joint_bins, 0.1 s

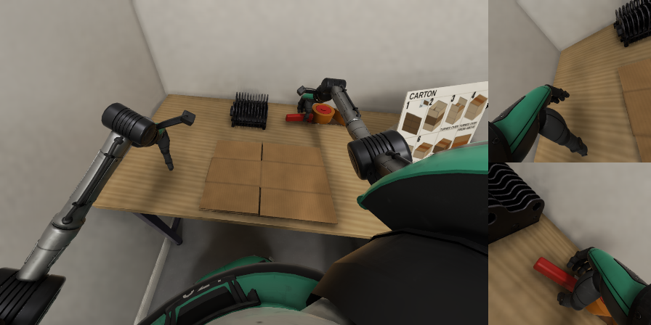R joints 47 39 -6 45 36 -55 -6, 609 -563 847, 0 0 -100, 95 -31 0, 55, tips 15 12 124, 21 81 125, 4 82 125, -12 82 122, -28 84 109. L joints 41 19 -44 109 13 -95 47, 507 46 934, 0 0 -100, -100 0 0, 96, tips 15 12 123, 21 -106 124, 4 -106 125, -13 -107 122, -28 -104 102. Torso joints 285. Base. Camera 107 -31 1332, 55 -26 -79, -39 -92 3

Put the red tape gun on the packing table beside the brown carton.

128 127 128 124 128 132 126 145 128 128 128 128 128 128 128 128 128 128 128 128 128 128 128 128 128 128 128 128 128 128 255 128 128 128 128 128 128 128 128 128 128 128 128 128 128 128 128 128 128 128
